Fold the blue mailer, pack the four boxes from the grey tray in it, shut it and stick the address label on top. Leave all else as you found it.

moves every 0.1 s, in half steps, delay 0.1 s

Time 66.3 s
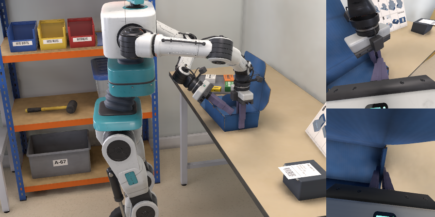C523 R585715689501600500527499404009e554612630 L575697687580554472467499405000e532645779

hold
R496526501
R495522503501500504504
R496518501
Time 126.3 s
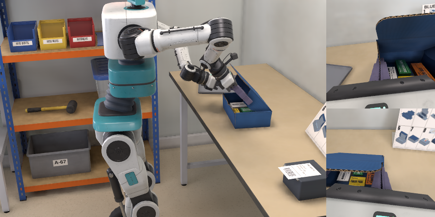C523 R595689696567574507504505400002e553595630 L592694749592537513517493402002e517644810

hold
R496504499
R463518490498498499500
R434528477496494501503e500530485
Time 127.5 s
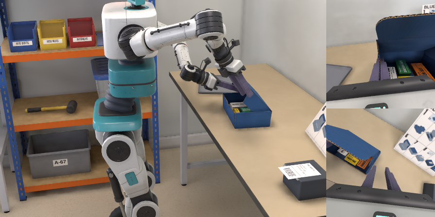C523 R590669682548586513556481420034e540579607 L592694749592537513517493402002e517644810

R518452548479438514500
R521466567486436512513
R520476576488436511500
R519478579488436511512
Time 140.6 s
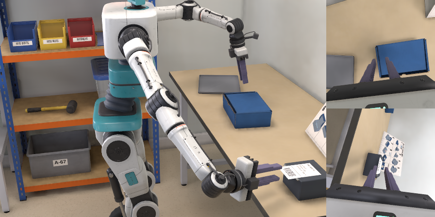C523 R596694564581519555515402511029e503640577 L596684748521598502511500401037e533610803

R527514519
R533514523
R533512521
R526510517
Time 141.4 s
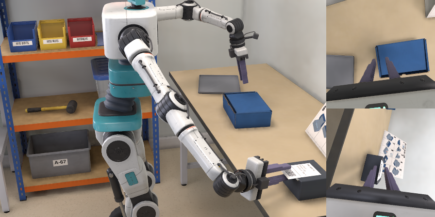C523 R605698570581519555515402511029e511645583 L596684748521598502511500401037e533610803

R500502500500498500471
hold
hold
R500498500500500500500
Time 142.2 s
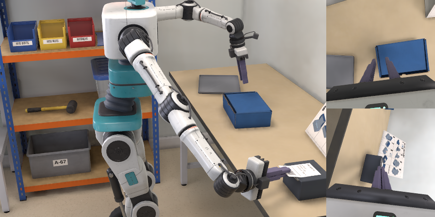C523 R605697570581518556515402509001e513647585 L596684748521598502511500401037e533610803

R483474486e451452449
R476462482
R478462485
R480464485
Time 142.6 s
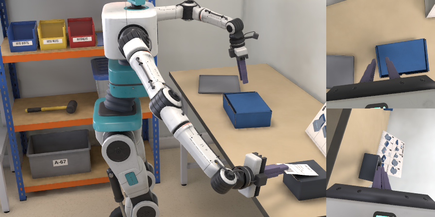C523 R601691568581519556515402510000e503636575 L596684748521598502511500401037e533610803

R478464485
R481468488
R487478494
R495488496
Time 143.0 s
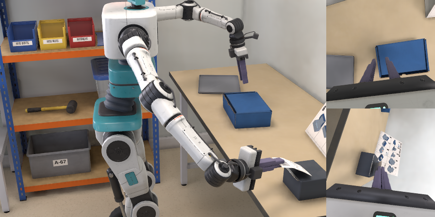C523 R597684565581519556515402511000e498629571 L596684748521598502511500401037e533610803

hold
hold
hold
hold
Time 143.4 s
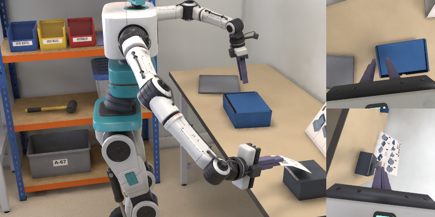C523 R597683564581519556515402511000e498629571 L596684748521598502511500401037e533610803

R499498537
R495498574500502500500
R490496591
R489494595500502500500
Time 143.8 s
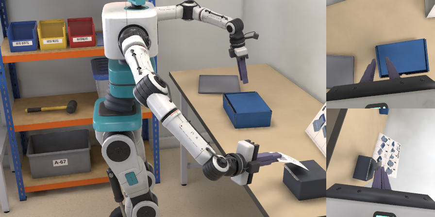C523 R596683572581519555515402511000e494623569 L596684748521598502511500401037e533610803

R488494599500502500500
R487496601500502500500
R489494601
R490492599500500500500
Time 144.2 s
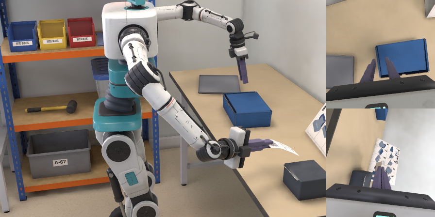C523 R594682597583519553516402511000e489612566 L596684748521598502511500401037e533610803

R489492601500502500500
R488494603
R488494605
R488494605500500500500
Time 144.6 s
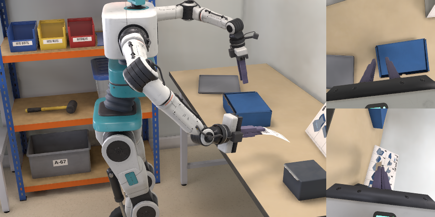C523 R591681619583519552516402510000e489612566 L596684748521598502511500401037e533610803

R489496601500502500500
R492498598
R495500597500502500500
R495500601
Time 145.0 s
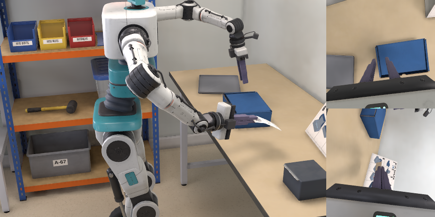C523 R589680641584519551516402510000e491620568 L596684748521598502511500401037e533610803

R495502601500502500500e531564520
R498500600
R502502601498502499500
R502506599
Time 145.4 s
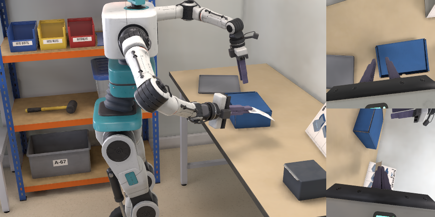C523 R588680664585519549516402509000e499636573 L596684748521598502511500401037e533610803

R500508599500502500500
R500508601e561562559
R498506600500502500500e588536568
R500504599e600516576
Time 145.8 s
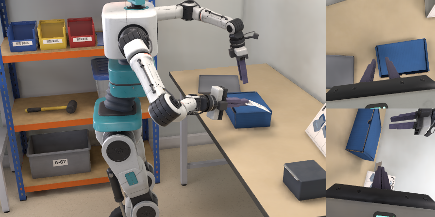C523 R588681683586519548516402509000e507647583 L596684748521598502511500401037e533610803

R500506601499502502500e596512587
R497506604499502502500e586514599
R496520593500502500500e568516597 L509504480
R500544573500502500500e537524583 L519508445
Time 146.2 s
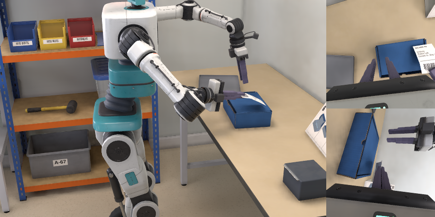C523 R588683709587518547516402509000e531652607 L596684748521598502511500401037e534611801

R501552544 L526510424
R500544515499500502500 L527512421
R497534501 L525514422
R498524499 L524514424
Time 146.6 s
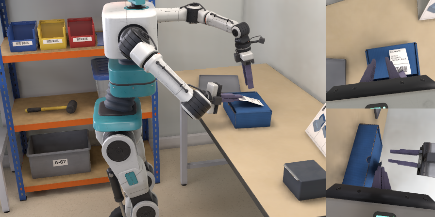C523 R588693716587519545516402509000e532657615 L602686732520598502511500401037e540613785

R498516499 L519530435
L511554451
L505556472
L502536488
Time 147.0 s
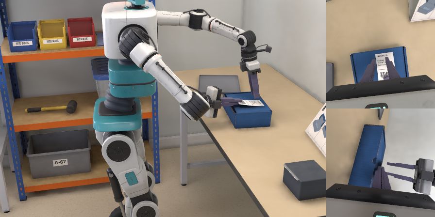C523 R588696716587519546517402509000e531657615 L605695719520598502511500401037e542619773

L501520496
R500498500500500500514 L502512501
R500498500500500500512 L502512501
R500494500
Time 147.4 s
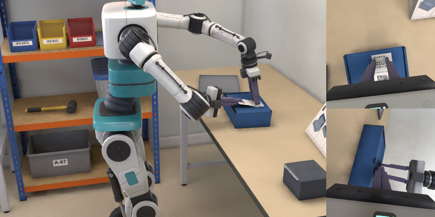C523 R588695717587519546517402509000e531657615 L605698718521598502511499401036e542620772

hold
R500498500
R480490490
R448478471500500500509
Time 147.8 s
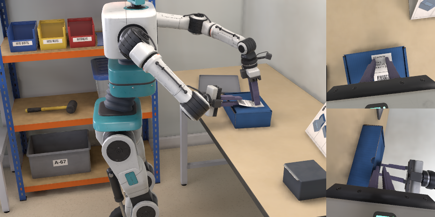C523 R588694717587519546517402509012e531657615 L605699718521598502511500401037e542620772

R438464457 L493500502e499494510
R451448451500500500512 L481486500e501484517
R471444438 L469484499e499484523
R489450423501500498508 L461496496
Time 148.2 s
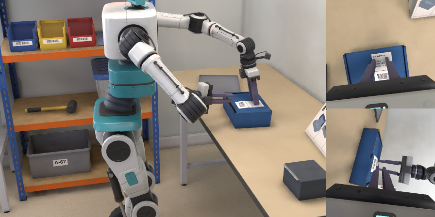C523 R576687708587520546517402509020e528655605 L604698718521598502511500401037e542619774

R502458415 L467512498
R506464409 L482520498
R506468420 L485508500
R504474440 L478486497
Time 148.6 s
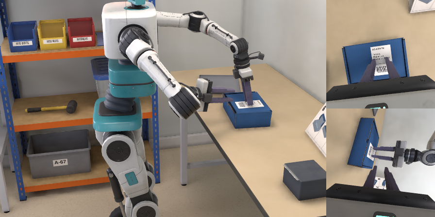C523 R575677690587519546517402509028e520642587 L597699718521598502511500401037e542619777

R503484465 L468484496
R500494485500500500505 L458496495
L463512497
L480520498
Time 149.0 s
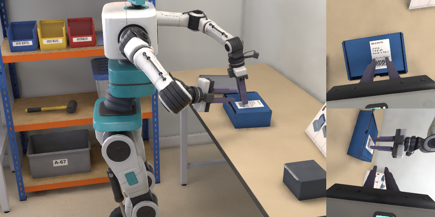C523 R576673681587519546517402509028e514634579 L589697717521598502511499401037e541618781

L487498508
L485456527e492468537
R500500500500502500497 L484438551
L482450572
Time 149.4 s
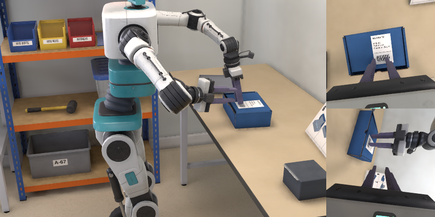C523 R576673681587519546517402509033e514634580 L586693721521598502511499401037e539614788

L480464582
L480466584
L478466583
L480466584e457478570
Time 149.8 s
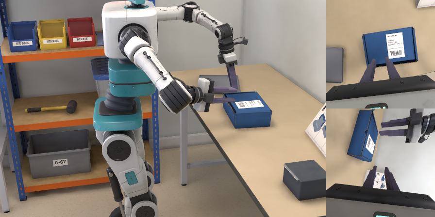C523 R576673681587519546517402509030e514634580 L581684738521598502511499401037e531610806

Re500504500 L480468584e452476567
L480468584
L481472574
L486476557
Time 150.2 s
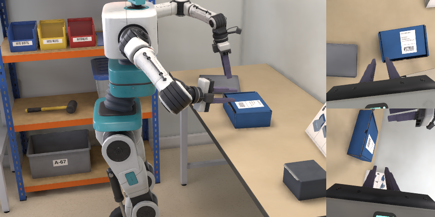C523 R576673681587519545517402509030e514635580 L577677757522598502511499401037e520606819

L491486535
hold
hold
hold
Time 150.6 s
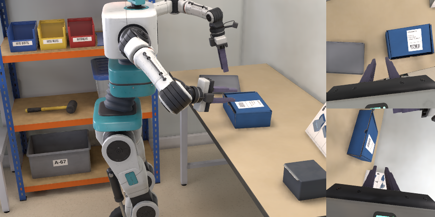C523 R576673681587519545517402509030e514635580 L575674763521598502511499401037e516606822

L500500500
hold
hold
hold
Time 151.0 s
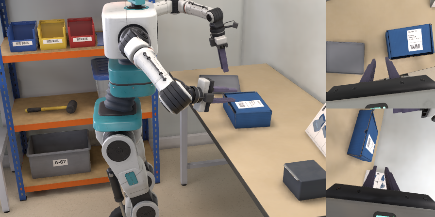C523 R576673681587519545517402509030e514635580 L575674763521598502511500401037e517606822

hold
hold
hold
hold
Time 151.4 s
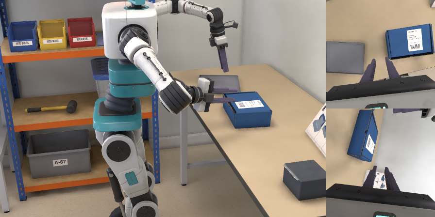C523 R576673681587519545517402509030e514635580 L575674763521598502511500401037e517606822

done
